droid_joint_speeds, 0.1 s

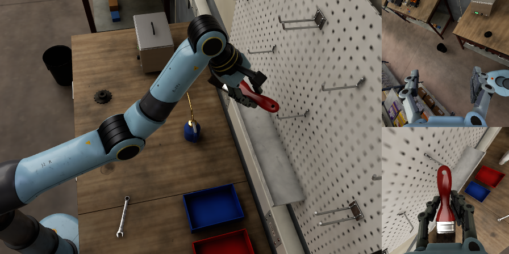R joints 88 32 55 -14 -111 -117, 569 -640 713, 31 -48 -82, -90 13 -41, 26. L joints 52 124 114 -66 95 -5, 256 496 815, 60 23 -77, -20 -89 -42, 104. Torso joints 703. Camera 53 -756 1344, 47 26 -84, 53 -84 4

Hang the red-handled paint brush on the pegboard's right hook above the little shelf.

[-0.01, 0.05, -0.02, 0.04, 0.04, -0.02, 0.99, 0.00, -0.03, -0.01, -0.02, 0.02, 0.00, 0.00, 0.000]
